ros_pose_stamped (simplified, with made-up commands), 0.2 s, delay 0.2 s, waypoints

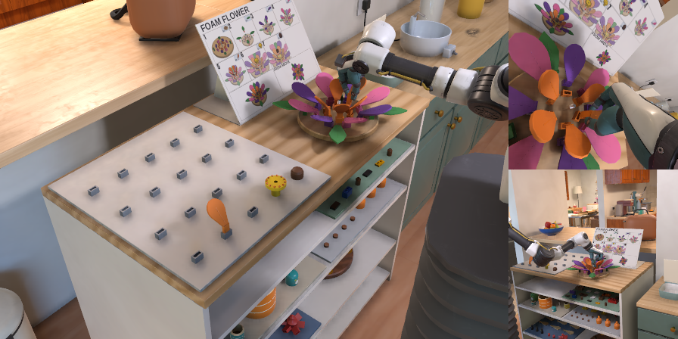R 455 -591 76, -12 -10 -99, 80 -60 -4, 3, tips 16 35 124, 17 60 125, 7 45 63, -10 43 56, -22 42 51. Base. Camera 136 701 774, 35 -72 -59, -90 -43 -2
pose: {position: {x: 0.4547, y: -0.5909, z: 0.0761}, orientation: {x: 0.891, y: 0.448, z: -0.078, w: 0.015}}
gripper: {position: 0.0026}
thumb: {thumb_x: 0.0164, thumb_y: 0.0349, thumb_z: 0.1244}
index: {index_x: 0.0166, index_y: 0.0600, index_z: 0.1251}
middle: {middle_x: 0.0066, middle_y: 0.0451, middle_z: 0.0629}
ring: {ring_x: -0.0102, ring_y: 0.0430, ring_z: 0.0562}
little: {little_x: -0.0217, little_y: 0.0416, little_z: 0.0509}
base: {forward: 0.0000, left: 0.0000, turn_left: 0.000}

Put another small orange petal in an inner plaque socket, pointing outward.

pose: {position: {x: 0.4535, y: -0.5916, z: 0.0709}, orientation: {x: 0.877, y: 0.476, z: -0.071, w: 0.010}}
gripper: {position: 0.0000}
thumb: {thumb_x: 0.0181, thumb_y: 0.0538, thumb_z: 0.1174}
index: {index_x: 0.0189, index_y: 0.0428, index_z: 0.1182}
middle: {middle_x: 0.0066, middle_y: 0.0451, middle_z: 0.0628}
ring: {ring_x: -0.0105, ring_y: 0.0425, ring_z: 0.0556}
little: {little_x: -0.0210, little_y: 0.0405, little_z: 0.0521}
base: {forward: 0.0002, left: 0.0002, turn_left: -0.001}
